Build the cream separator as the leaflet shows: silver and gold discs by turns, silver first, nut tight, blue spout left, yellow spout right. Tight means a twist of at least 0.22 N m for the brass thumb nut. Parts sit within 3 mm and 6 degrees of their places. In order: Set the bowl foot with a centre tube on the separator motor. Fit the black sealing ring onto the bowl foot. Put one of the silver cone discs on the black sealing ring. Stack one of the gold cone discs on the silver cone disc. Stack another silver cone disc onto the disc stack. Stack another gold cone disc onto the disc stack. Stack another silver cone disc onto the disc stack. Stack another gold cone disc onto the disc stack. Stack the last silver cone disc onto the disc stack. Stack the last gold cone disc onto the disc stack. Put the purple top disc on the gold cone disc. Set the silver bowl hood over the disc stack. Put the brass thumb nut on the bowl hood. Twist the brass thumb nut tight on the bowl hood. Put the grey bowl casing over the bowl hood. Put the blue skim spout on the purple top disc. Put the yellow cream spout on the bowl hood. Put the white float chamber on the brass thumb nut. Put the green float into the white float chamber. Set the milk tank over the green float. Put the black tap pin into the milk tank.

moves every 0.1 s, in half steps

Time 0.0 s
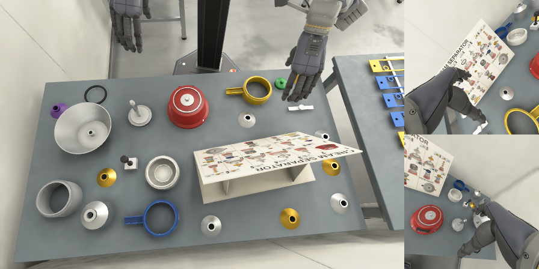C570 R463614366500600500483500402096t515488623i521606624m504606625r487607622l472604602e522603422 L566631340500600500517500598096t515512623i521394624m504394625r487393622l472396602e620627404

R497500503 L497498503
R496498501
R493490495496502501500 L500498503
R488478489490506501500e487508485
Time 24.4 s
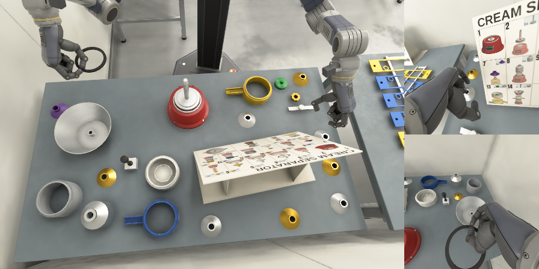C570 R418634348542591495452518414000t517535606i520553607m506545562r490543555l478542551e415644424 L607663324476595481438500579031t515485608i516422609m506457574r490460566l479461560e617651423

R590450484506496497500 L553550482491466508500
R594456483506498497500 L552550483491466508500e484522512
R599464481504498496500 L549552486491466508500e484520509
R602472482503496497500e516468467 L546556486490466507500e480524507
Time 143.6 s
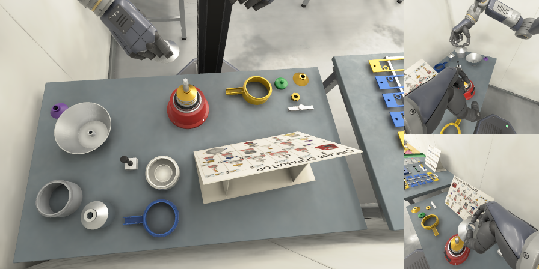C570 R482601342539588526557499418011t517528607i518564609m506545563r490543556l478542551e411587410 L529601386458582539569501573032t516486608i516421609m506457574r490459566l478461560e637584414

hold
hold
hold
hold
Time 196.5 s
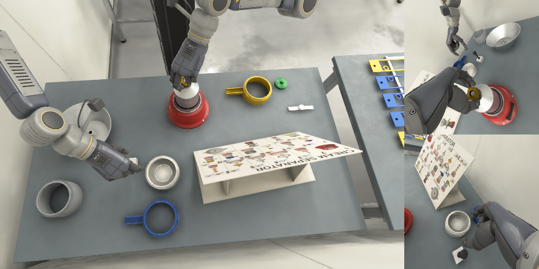C570 R454654286519596520572500431034t515513625i515581626m506543574r490540566l478539560e381576349 L491643348499600500554501584036t515479624i524429625m507427625r490457556l478458551e575615399

hold
hold
L501500504500506500500t500497500i500503500m500504500r500503510l501503508
L501500504500510500500m500505500
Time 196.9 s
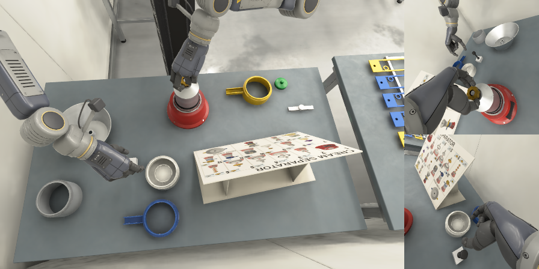C570 R454654286519596520572500431034t515513625i515581626m506543574r490540566l478539560e381576349 L491643348500600500556500583034t515478624i524430625m507429625r490459561l479461555e576614399

L500500503499512499500t500497500i500503500
L501500501500518500500t500495499m499502499r500500502
L501500504500550500500t501483496i499507498m499507497r500499498l500499499
L503502506500582500500t502473492i498512496m499512495r500500497l501500497
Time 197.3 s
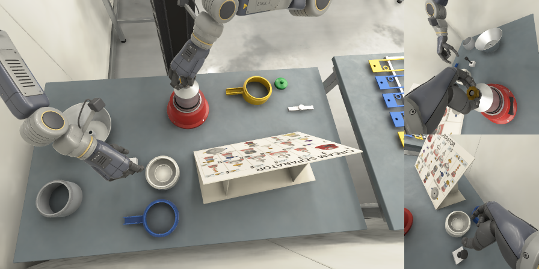C570 R454654286519596520572500431034t515513625i515581626m506543574r490540566l478539560e381576349 L491643348500600500577500563029t516475624i524432625m506430625r490459565l479461558e581610394

L503500503500594500500t501476493i498511497r500500497l501500497
L503500503501596501500i499511497m500512496r500500497l501500497e529418421
L501500501501598501500t500479494m500511497r500500497
L501498501501598501500t500481495i499510498m500510497r500500497l500500498
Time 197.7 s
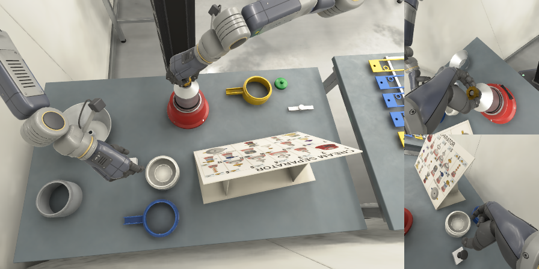C570 R454654286519596520572501431034t515513625i515581626m506543574r490540566l478539560e381576349 L491643348501600500600499495028t516475624i524433625m506431625r490460561l479461555e588592378

L501498501499600501500t499482495i499508498r500499497l500500498
L500500503500604503500t499484496m500508498l500499498
L500500503501606501500t498486497i499506499m501507498r500499497l500499498
L500498503500606500500t498487497i499505499m501506498e412470431
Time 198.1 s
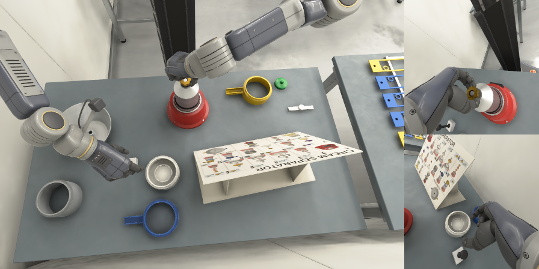C570 R454654286519596520572501431034t515513625i515581626m506543574r490540566l478539560e381576349 L492643348500600500568500426029t516476624i524433625m506431625r490459558l479460552e576587363

L498500504500606500500t498488497i499504499r500499498l500499499
L498500504500606500500t498489498m500505499l500499499e401466446
L500500503501606499500t498490498i499503499m500504499r500499499l500499499
L501500504501606499500t498489498r499499499e406466466
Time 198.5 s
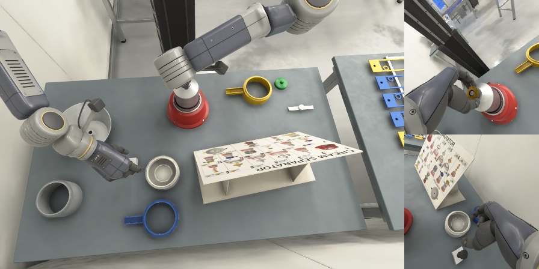C570 R454654286519596520572501431034t515513625i515581626m506543574r490540566l478539560e381576349 L492643348500600500495500400030t516476624i524433625m507431625r490458556l478459551e557579352

L501500504501580499500m500505498
L501500504500536500500
hold
L503500506500502500500
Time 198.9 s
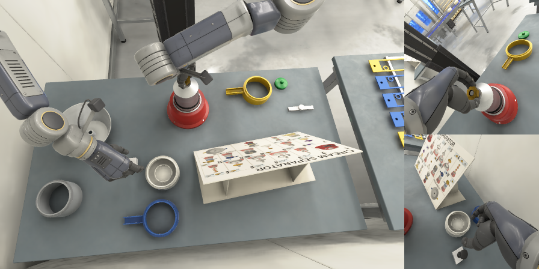C570 R454654286519596520572501431034t515513625i515581626m506543574r490540566l478539560e381576349 L492643348500600500470500405030t515476624i523432625m507430625r489457556l478459551e549576349

Lt498491498
Lt498489497i500504499
hold
L501500504500496500500t499495499i500502499m500503499
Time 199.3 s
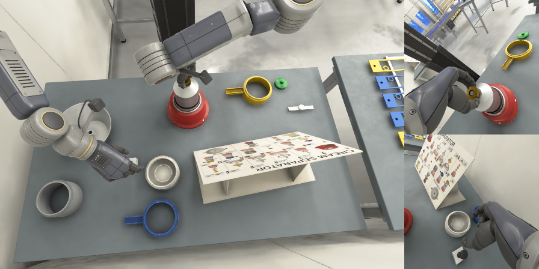C570 R454654286519596520572501431034t515513625i515581626m506543574r490540566l478539560e381576349 L491643348500600500470500405030t515476624i524432625m507430625r489457556l478459551e548576349

L501500504500492500500t500501500i499500500m499500500
L501500504500464500500t500502500i499498500m500498500
L501500504500426500500t500502500i500497500m500497500e559520517
L501500504500402500500t500501500i500497500
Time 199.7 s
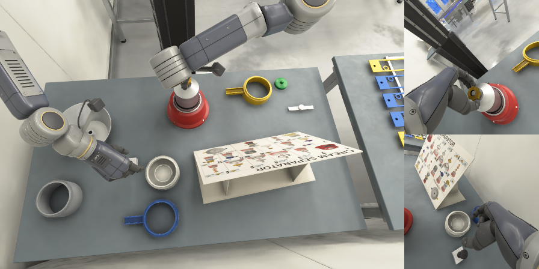C570 R454654286519596520572500431034t515513625i515581626m506543574r490540566l478539560e381576349 L491643348500600500508500400037t515480624i523430625m507428625r489457556l478459551e555579351

L503500503500394500500m500499500e590532540
L503498503500394500500
L501498504500394500500e590530559
L500500503499392501500t501498500
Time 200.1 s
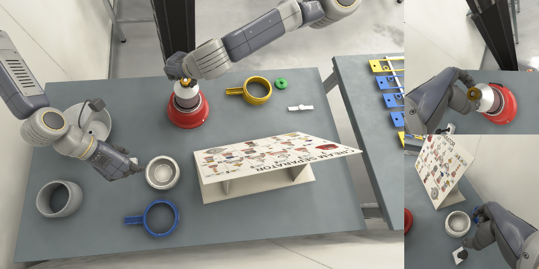C570 R454654286519596520572501431034t515513625i515581626m506543574r490540566l478539560e381576349 L491643348501600500578499437037t515480624i523429625m507427625r489457556l478459551e575586362

L500500503499394501500t501499500e575526569
L500498503500398500500
L500498503500404500500
L500500503499406501500i500499500r500501502l500501501
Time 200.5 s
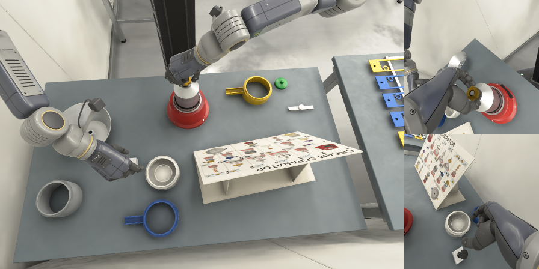C570 R454654286519596520572501431034t515513625i515581626m506543574r490540566l478539560e381576350 L491643348501600500600499509037t516479624i523429625m507427625r489457556l478459551e588591376

L500500503499408501500l500501502
L500498503500408500500t499500500r501502503l501502503
L501498501500404500500r500501506l501501504
L501500499500404500500i500499500r500501505
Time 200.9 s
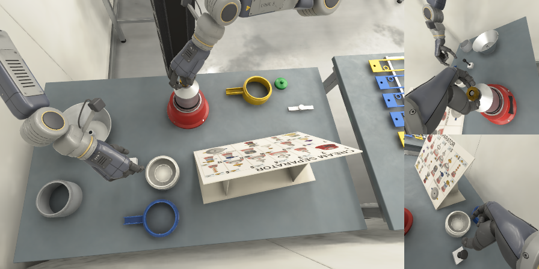C570 R454654286519596520572501431034t515513625i515581626m506543574r490540566l478539560e381576349 L491643348499600500570500572037t515479624i523428625m507427625r490460561l478461555e584605391

L503500500499436499500l500500502
L504500502499476499500r500500502l500500502
L504502502r500500502
Lr500500502l501500502
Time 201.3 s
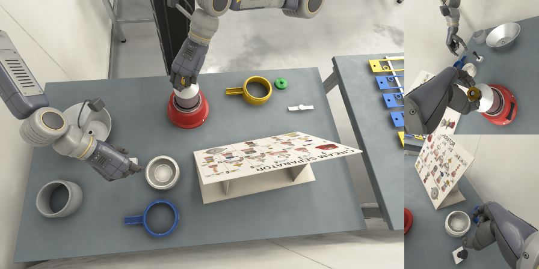C570 R454654286519596520572501431034t515513625i515581626m506543574r490540566l478539560e381576349 L491643348499600500554501584038t515479624i523427625m507427625r490460564l478461557e577613396

Lr500500502
Ll500500502
Lt500495500i500504500m500505500
L500500503500506500500l500500501
